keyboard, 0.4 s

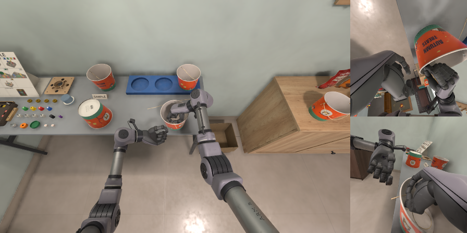R -12 684 325, -27 90 -34, -94 -18 29, 0, tips 15 41 108, 21 50 110, 5 45 62, -12 43 56, -28 40 51. L -39 644 267, 92 -23 32, -28 -95 13, 5, tips 15 -32 109, 22 -60 110, 5 -43 75, -11 -40 66, -27 -37 59. Base. Head 0 62. Camera 1596, 0 88 47, 100 0 0

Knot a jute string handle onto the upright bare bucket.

R> r1 s4 i1 q4 j1 L> x1
